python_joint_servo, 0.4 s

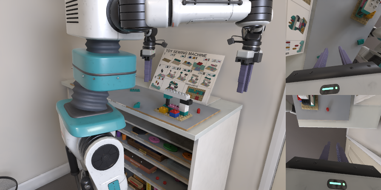R joints 95 33 -101 68 -82 84 -65, 576 -242 162, -1 0 -100, 99 17 0, 26. L joints 82 54 -92 121 -98 85 22, 382 213 121, 0 0 -100, -70 -71 0, 45. Torso joints 409. Base. Camera -243 -771 395, 50 81 -30, 86 -51 5
right.servo_j([1.658, 0.578, -1.770, 1.190, -1.440, 1.460, -1.141])
right.gripper.move(0.026)
left.servo_j([1.438, 0.944, -1.603, 2.104, -1.709, 1.488, 0.392])
left.gripper.move(0.045)
torso.move(0.409)
base.move(0.000, 0.000, 0.000)

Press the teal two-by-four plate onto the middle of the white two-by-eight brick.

right.servo_j([1.660, 0.578, -1.770, 1.191, -1.440, 1.462, -1.140])
left.servo_j([1.388, 1.173, -1.649, 2.067, -1.757, 1.391, 0.337])
